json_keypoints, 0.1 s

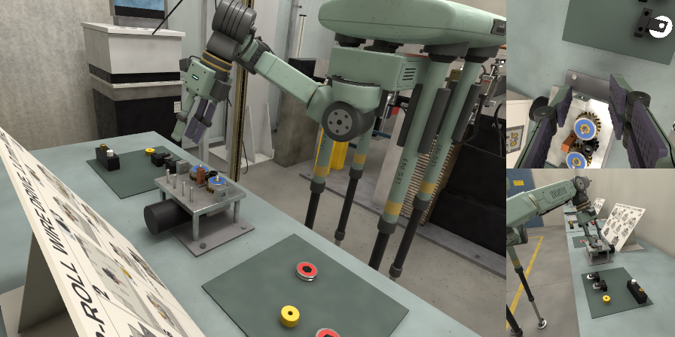R 650 -118 159, 33 -16 -93, -92 -30 -27, 41. Base. Camera 958 459 390, -60 -68 -43, -77 63 9
{"arm": {"points": [610.5, -98.8, 270.9, 677.4, -109.0, 167.3, 621.7, -127.1, 150.9]}, "base": [0.0, 0.0, 0.000]}

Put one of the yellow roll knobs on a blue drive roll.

{"arm": {"points": [601.7, -142.8, 262.0, 675.2, -151.8, 162.8, 623.3, -178.3, 145.4]}, "base": [-0.1, 0.1, 0.000]}
